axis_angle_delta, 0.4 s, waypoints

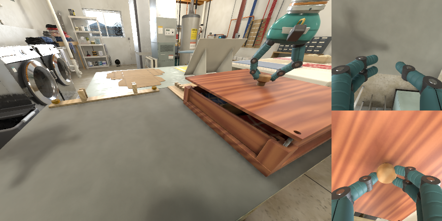R 338 -496 160, 13 -10 -99, 88 48 7, 24, tips 0 -23 145, 12 20 146, -12 17 146. L 436 173 111, 0 0 -100, -100 8 0, 31, tips 0 25 146, 12 -23 146, -12 -24 147. Base. Head -30 32. Camera 186 -45 249, 73 -42 -53, -50 -87 0

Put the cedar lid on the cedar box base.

right position: -0.1 -0.3 0.1; gripper: 1.0; thumb: 0.0 2.4 -1.0; index: 0.0 -2.1 -0.9; middle: 0.0 -1.4 -0.5
left position: 0.0 0.0 0.0; gripper: 3.1; thumb: 0.0 0.0 0.0; index: 0.0 0.0 0.0; middle: 0.0 0.0 0.0
base: 0.0 0.0 0.0
head: 0.1 0.0
